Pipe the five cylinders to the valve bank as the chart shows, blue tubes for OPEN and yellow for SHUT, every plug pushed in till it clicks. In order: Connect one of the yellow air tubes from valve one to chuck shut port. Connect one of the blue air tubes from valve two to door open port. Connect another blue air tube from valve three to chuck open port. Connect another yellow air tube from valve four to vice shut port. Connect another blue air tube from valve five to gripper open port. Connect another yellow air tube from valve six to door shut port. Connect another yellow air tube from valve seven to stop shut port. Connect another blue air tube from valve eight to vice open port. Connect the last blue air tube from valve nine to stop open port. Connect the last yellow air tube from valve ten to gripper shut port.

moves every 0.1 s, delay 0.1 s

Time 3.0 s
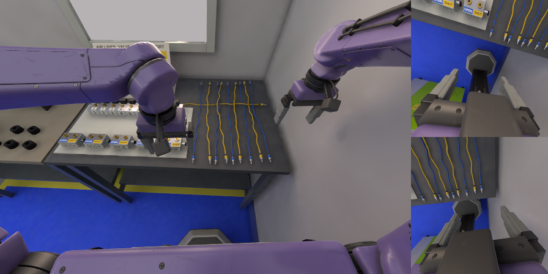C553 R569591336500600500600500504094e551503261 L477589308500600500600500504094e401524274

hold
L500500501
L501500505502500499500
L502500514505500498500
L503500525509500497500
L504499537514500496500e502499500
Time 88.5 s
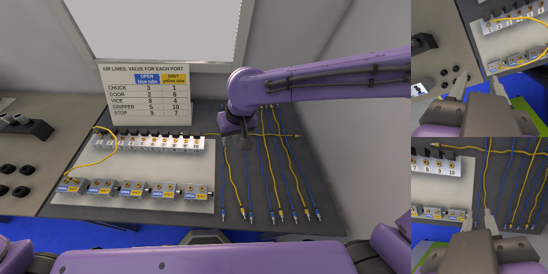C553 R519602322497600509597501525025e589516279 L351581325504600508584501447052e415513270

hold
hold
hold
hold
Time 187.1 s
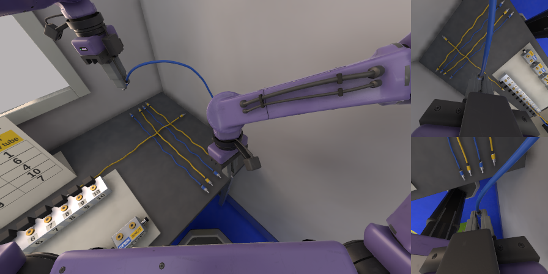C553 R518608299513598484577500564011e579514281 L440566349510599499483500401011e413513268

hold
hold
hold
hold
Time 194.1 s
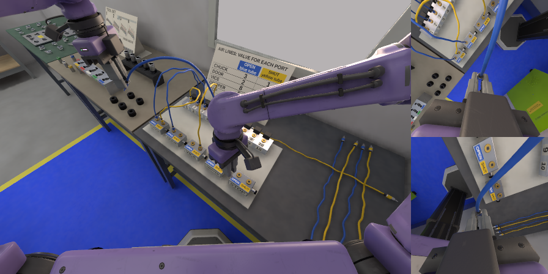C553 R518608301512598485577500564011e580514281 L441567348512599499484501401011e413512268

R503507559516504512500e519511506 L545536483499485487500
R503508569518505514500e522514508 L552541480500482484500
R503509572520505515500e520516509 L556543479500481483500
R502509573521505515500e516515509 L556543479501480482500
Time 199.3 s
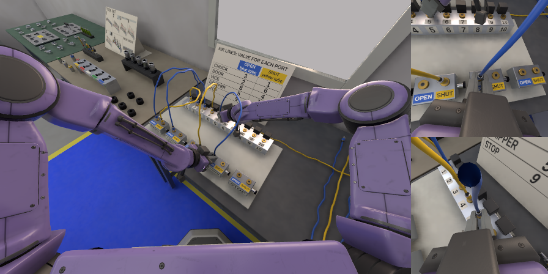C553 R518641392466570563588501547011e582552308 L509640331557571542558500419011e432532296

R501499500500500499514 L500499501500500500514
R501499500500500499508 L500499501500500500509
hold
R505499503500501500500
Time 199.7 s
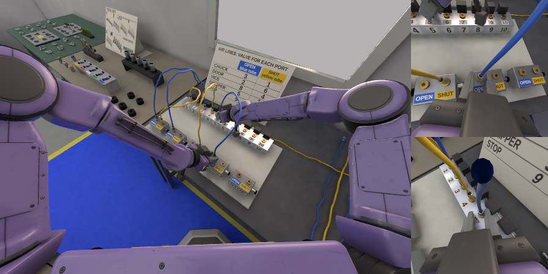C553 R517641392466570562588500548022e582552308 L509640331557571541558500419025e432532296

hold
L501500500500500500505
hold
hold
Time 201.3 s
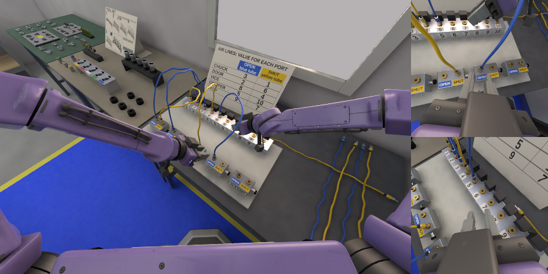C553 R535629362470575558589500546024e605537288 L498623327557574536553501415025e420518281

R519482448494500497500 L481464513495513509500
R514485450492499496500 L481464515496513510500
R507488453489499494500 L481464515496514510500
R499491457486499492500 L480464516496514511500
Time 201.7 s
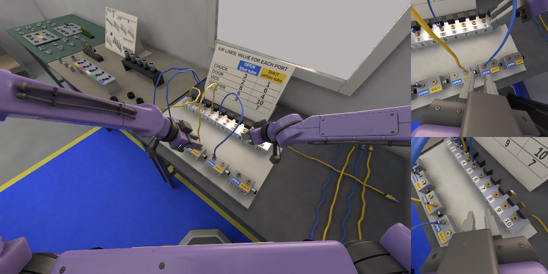C553 R541623347471579555589500546024e611529274 L493613330555580526542501409025e415514273

R491493460483499491500 L480463517496515511500
R483495462480498489500 L480463517497515511500
R479496462478498489500e477487509 L481463517497515511500e505497500
R476496462477497488500e476491516 L482464517498515511500
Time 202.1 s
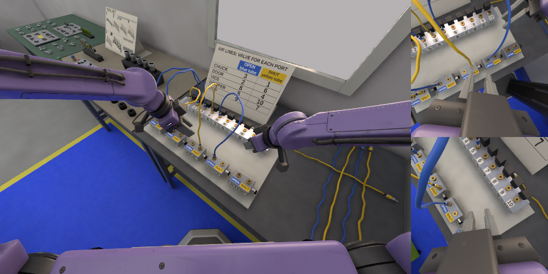C553 R540620332479589540588500547024e604519268 L486600336547587513525501403025e414514270

R474495461477497488500e474493520 L481465517498514511500
R473495460477497488500e469493522 L480465517499514511500
R472494460477498487500e466494522 L479465517499514511500
R472494460477498487500e463495522 L479464518500515511500
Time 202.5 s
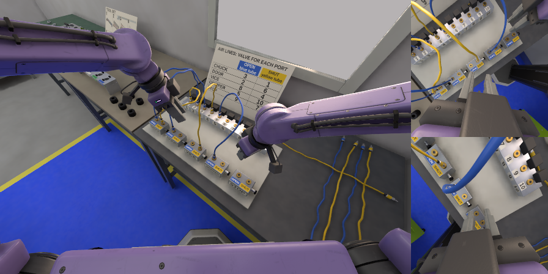C553 R533619319491598516587500550024e595516273 L480589341538593504509501400025e416513271

R473493461477497487500 L481464518500515511500
R474493461477497488500 L481464519501515511500
R475492461477497488500 L482464518501514511500
R475492461477498487500 L482465517502514511500
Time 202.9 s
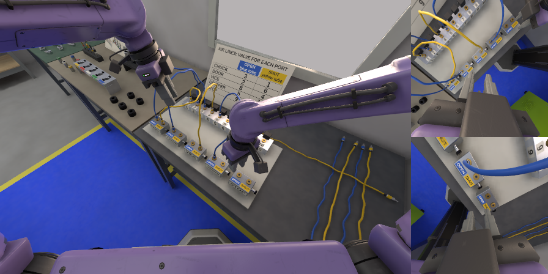C553 R525616307506599492585499552024e583514279 L473577347526596499492501400025e420513274

R477492464479498488500 L484468515502512510500
R480494470482498490500 L487475512501510507500
R486495479487499493500 L491484508501506505500
R492497488
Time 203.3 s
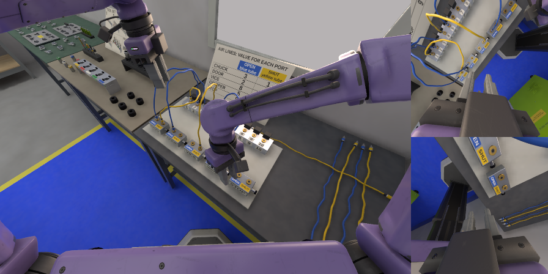C553 R518614295520593470584500554024e570515285 L468566352515599497478501402025e425514277

hold
R499500498
hold
hold
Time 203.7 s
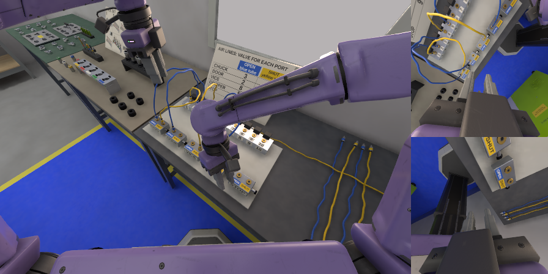C553 R515613292523590464584500554024e566515286 L467564353513599497475501403025e425514278

hold
B500500496
B501500488
B501500479
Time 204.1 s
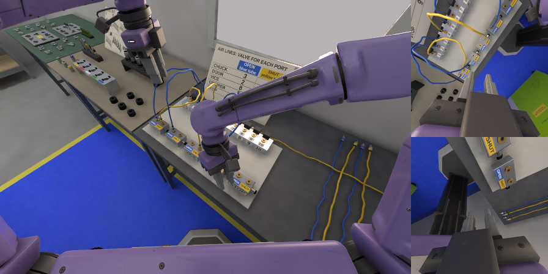C553 R515613292523590464584500554024e566515286 L467564353513599497476501403025e425514277

L502500501 B502500470
B502500461
R501500500 B502500453
L502500500 B502500446
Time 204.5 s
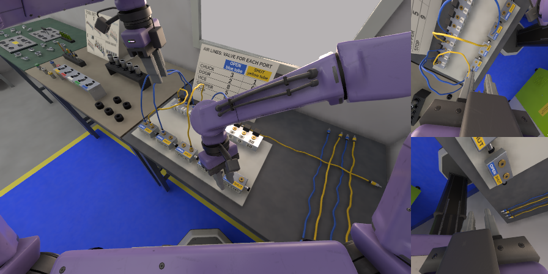C553 R515613292523590464584500554024e565515287 L467564353513599497476501403025e425514276

L502499499500501500500 B503500440
B504500433
R501500500 B504500428
B504500423
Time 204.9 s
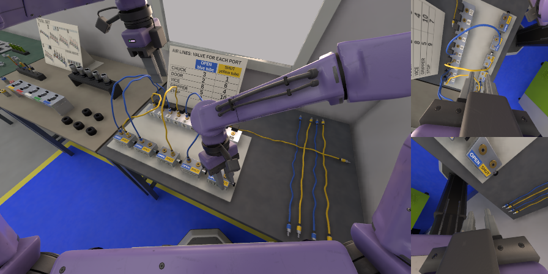C553 R516613292523590464584500554024e565515288 L467564353513599497475501403025e424515276

L501500500 B504500419
B504500415
R501499499 B505500413
B505500412
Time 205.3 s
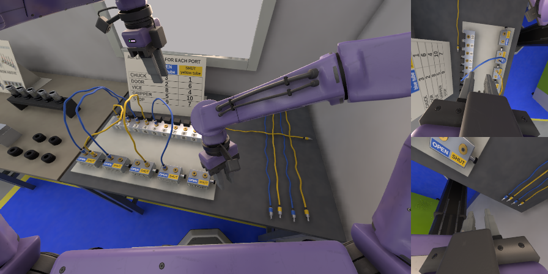C553 R516613292523590464584500554024e565515288 L467564353513599497475501403025e424515275

B505500412
B504500412
B504500414
B504500416
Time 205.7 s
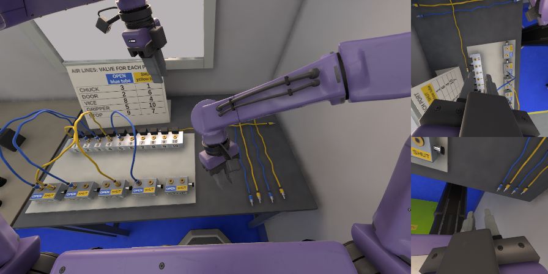C553 R516613292523590464584500554024e565515287 L467564353513599497475500403025e424515275

B505500419
L500500500 B504500423
B504500429
B503500435
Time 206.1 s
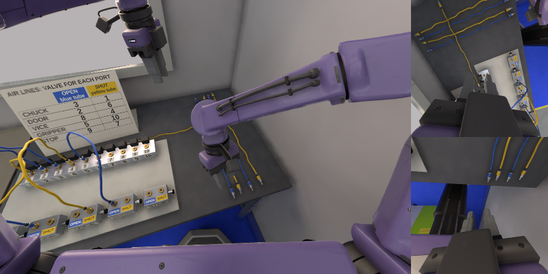C553 R516613292523590464584500554024e565515287 L467564353513599497475500403025e424515276

B503500441
L499500499 B503500448
B503500456
L498500500 B502500464
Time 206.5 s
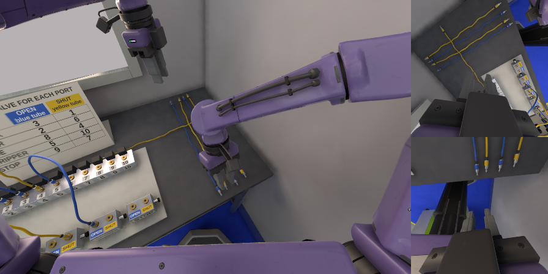C553 R516613292523590464584500554024e566515286 L467564353513599497475501403025e426515278

B501500473
R499500500 B501500482
B501500491
R498500500 L498500499500499500500
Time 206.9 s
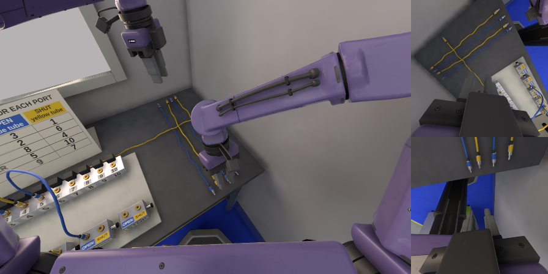C553 R516613292523590464584500554024e566515286 L467564353513599497475501403025e425515278

hold
R499500500
hold
hold
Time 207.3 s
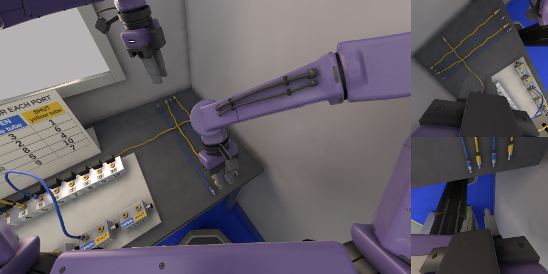C553 R515613292523590464584500554024e566515286 L467564353513599497476500403025e426514278

hold
hold
R499501501 L500501501
R498505506498500498500 L499505503500502502500
R496511513495500497500 L497511507501505505500
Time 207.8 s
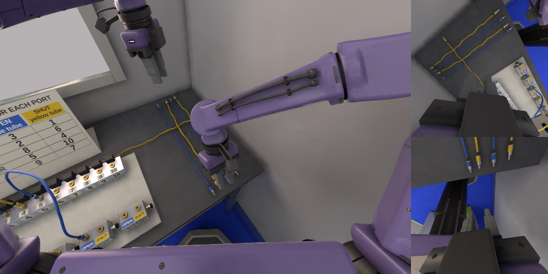C553 R515613292523590464584500554024e566515286 L467564353513599497476501403025e426514278

R492520525491501494500 L496520514503508509500
R488528535488502492500 L494528520504511512500
R485534541485502491500 L494534524505514514500
R484537542485502491500 L494537525506515515500
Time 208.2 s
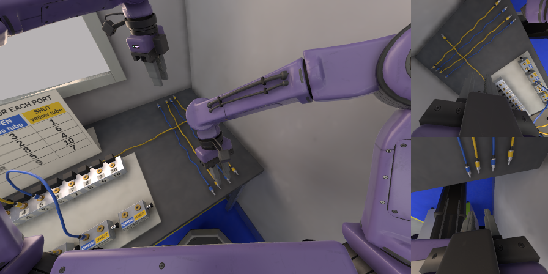C553 R513618299527586457585500553024e559522293 L465569357505600499469500405025e428516281

R486540538486501492500 L494537524507515515500
R488542531489501493500e466561526 L495537523508515514500
R492545522493500495500 L494536523509515514500
R495546515496500497500 L494534524509515513500
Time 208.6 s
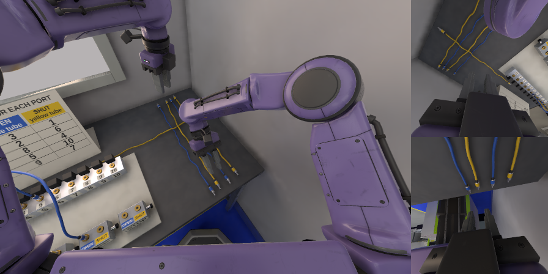C553 R508630311534574443586500552024e545540304 L464581364489599506453500412025e433520285

R497541508 L495529521508513511500
R498532503 L497522516507510508500
R499519500 L498513509505506505500
hold
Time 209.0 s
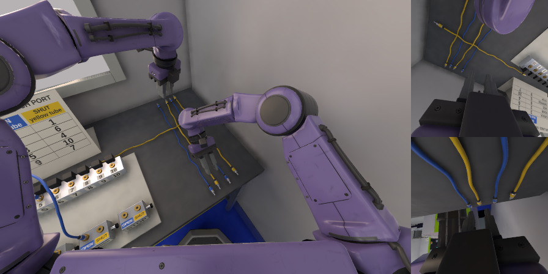C553 R507643315536571440586500552024e539554307 L462591371478596516440500420025e436523289

hold
R500501500500500500500
hold
hold
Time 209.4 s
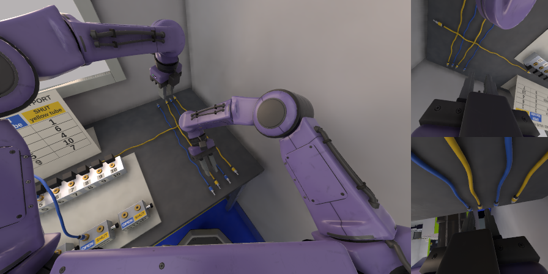C553 R507646315536571440586500552024e539555308 L461593372476595519438501421025e436523289

hold
R502502496500501500500
R505505491
R510510485500502500500
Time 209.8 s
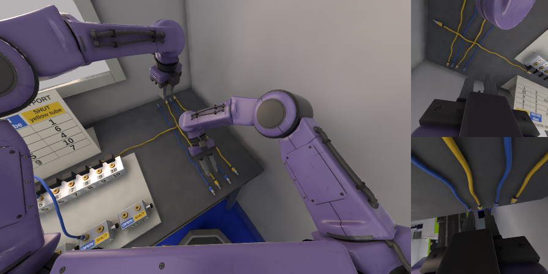C553 R507646315536571440586500552024e539555308 L461593372476595519438501421025e436523289

R513513481500502500500
R513515481
R510514484
R506512488
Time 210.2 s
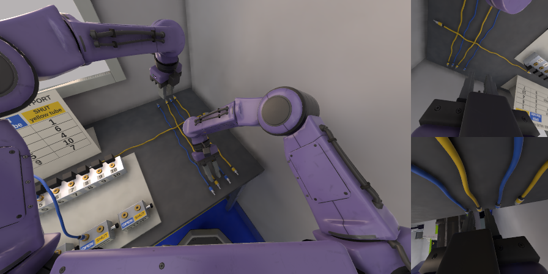C553 R510650310535571439587500550024e542554308 L461593372476595519438501421025e436523289

R504509492
R502506496
R501504498
hold
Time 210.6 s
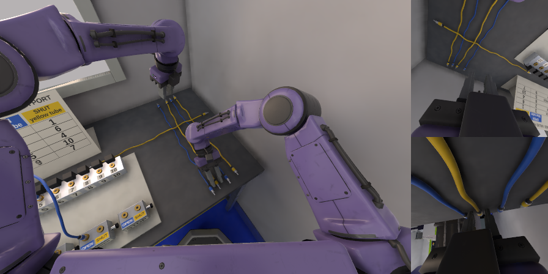C553 R512653306535571439587500550024e542554309 L461593372476595519438501421025e436523289

R500502499500500500476
hold
hold
hold
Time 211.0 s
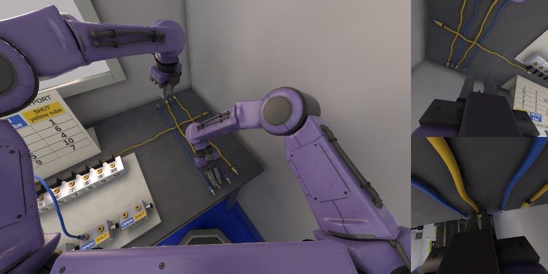C553 R512653306535571439587500550012e542555309 L461593372476595520438501421025e436523289

R501501500 L500502501
R501495500e505498501 L499508505501502502500
R501488499 L498518510503506505500
R500476497501501501500 L495531518507511508500
R497467492503502501500 L494542524510515510500
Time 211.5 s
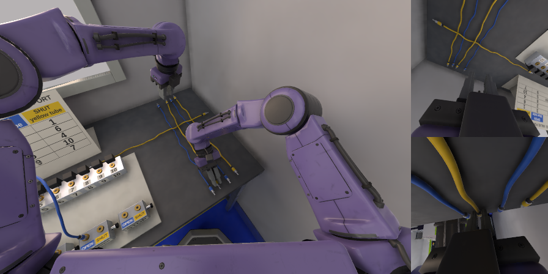C553 R512652306535571439587500550011e543554309 L461595374475594521437500422025e437523290

R493461484505504503500 L492548527512517511500
R489458476508505504500 L493551528513518511500e508517514
R486457471510507505500 L493551529514519511500e509519514
R485457469511508505500 L494551530515520510500
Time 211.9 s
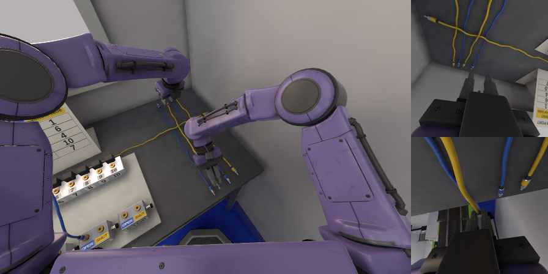C553 R510641302531575442588500547011e547542305 L459609382469588536425500434025e440528294

R484457468511508505500 L495551530515520509500
R483458467511508505500e518457469 L496552529515519508500
R483457466511508505500 L497554524512515506500
R484458467511508505500 L499554517510512504500
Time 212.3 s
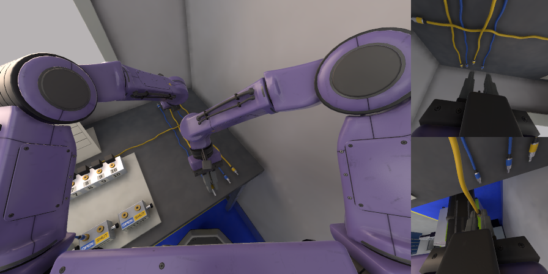C553 R505627292522584450592500539011e552526296 L457626392469577555413500451025e444536298

R486464472510507504500 L500547510506507502500
R489472478508505503500 L500538504
R493483487 L500523501
R496491494502502501500
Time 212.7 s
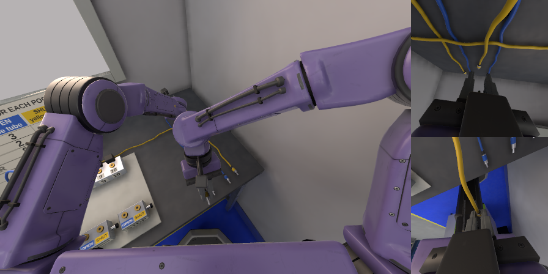C553 R501615283514590459595500532011e557515285 L456641396472571564408500460025e451545303

L500505500
hold
R500500500
hold
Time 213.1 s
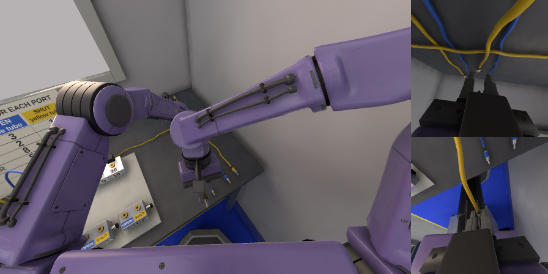C553 R500613281512591460595500530011e558513283 L456645396473571565408500461025e452547303

hold
L498501503
L496504508
L493508515
L491512521
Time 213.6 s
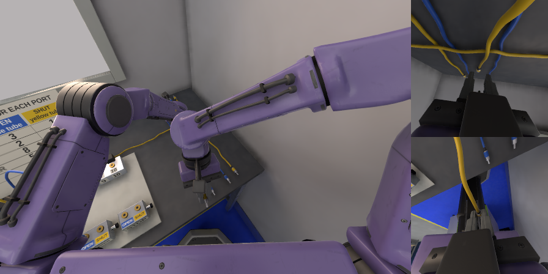C553 R500613281512591460595500530011e557513283 L456645397473571565408500461025e451548303

L491514524500499500500
L491514523
L492514519
L493513515
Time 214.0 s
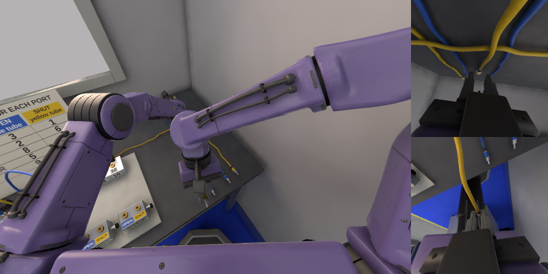C553 R500613281512591460595500530011e558513283 L453649404472571564408500460025e449557306

L494510511
L496507507
L498505504
L500504501
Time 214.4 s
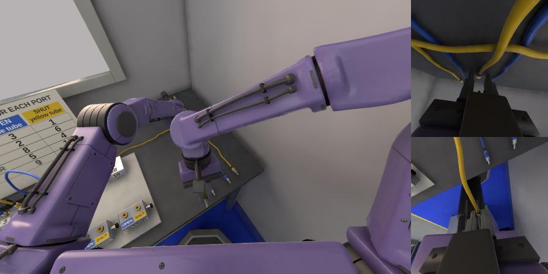C553 R500613281512591460595500530011e557513283 L450653408472571564408500460025e447564308

hold
hold
hold
L500503501500500500475
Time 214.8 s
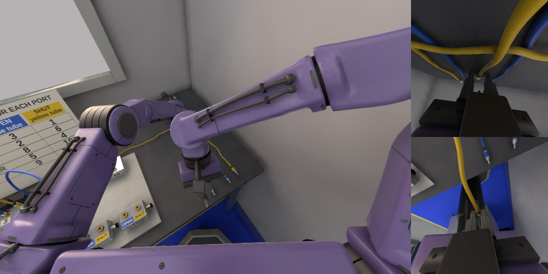C553 R500613281512591461595500530011e557513284 L450653409472571565408500460025e447565308

hold
hold
L500503500
L500501500
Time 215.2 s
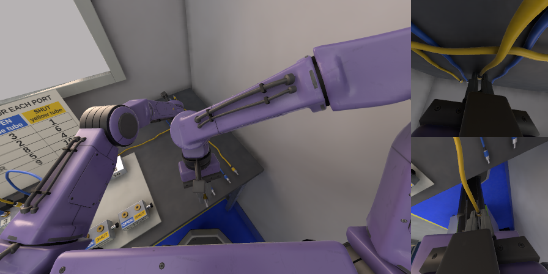C553 R500613281512591461595500530011e557513284 L450653409472571565408500460011e447565308

R499500503 L500496500
R499500506 L500487499e494488499
R500500508501499500500 L499473496498498499500
R501499509502498500500 L498460491497496498500
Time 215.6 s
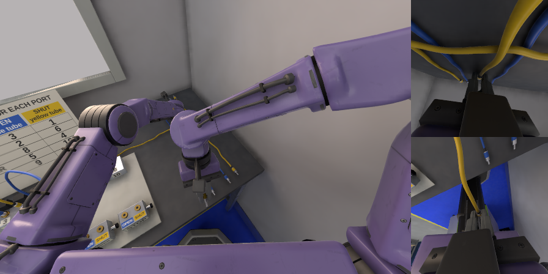C553 R500613282512591460595500530011e557513283 L450653408472571565408500460011e447564308

R502497507503497501500 L494449486493491497500
R503494506504496501500 L491442481490487495500
R504492505504496502500 L491438478487484493500
R504492504504495502500 L492437476486482491500
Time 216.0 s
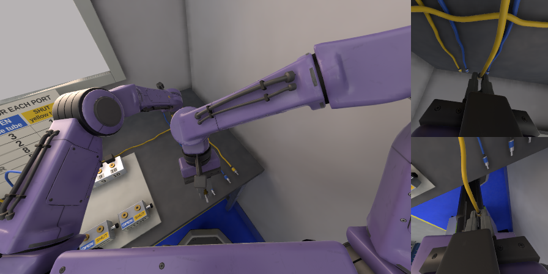C553 R500612284513592463595500533011e558513283 L449638405469575559412501453011e443552306

R505491504504495502500 L491436476486482491500
R505491503505495501500 L489436475486481490500
R506491505505495501500 L488438473487481489500e481476488
R506491506505495501500 L486441469487481489500e480477487
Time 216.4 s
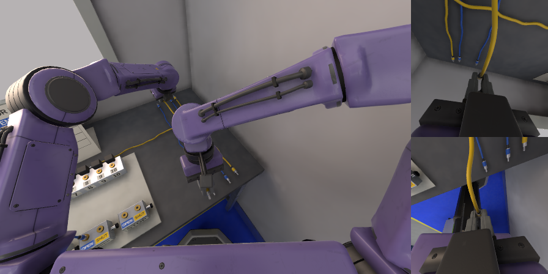C553 R502610286513594468593500538011e560511281 L446618397467585541423501436011e436541301

R507492507504495502500 L484446465488481488500
R508493508504495502500 L482450462489480488500
R509494510504495502500 L482453458490480488500
R510494512504495502500 L481455454491480488500
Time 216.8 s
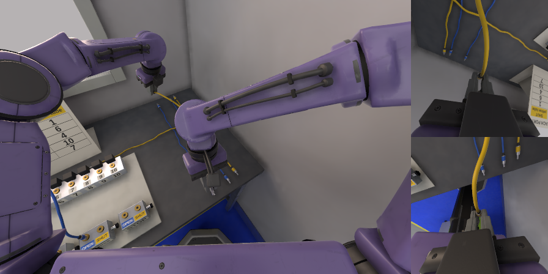C553 R504607288512596473590500543011e564510278 L441600387472593523438501421011e430533296

R511495514504495502500 L480459450491480488500
R511496515504495502500 L479462447492480487500
R511496515504494501500 L479464446493479486500
R510496515504494501500e514502500 L478465446494479486500
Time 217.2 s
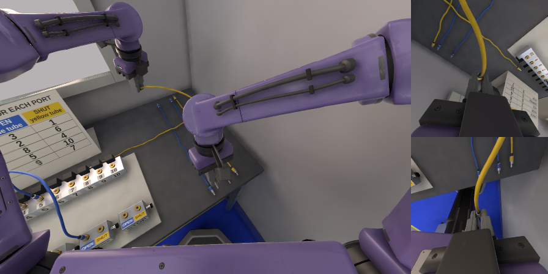C553 R507606292511597478588501548011e567510277 L435587372482598510457501410011e421523286

R511495515504494502500e514503500 L477465447494479486500
R510495515504495502500e515503500 L478466449495480486500
R509496514504496502500e512501499 L482470457496483488500
R507497511503497501500e508501499 L486477466497487491500
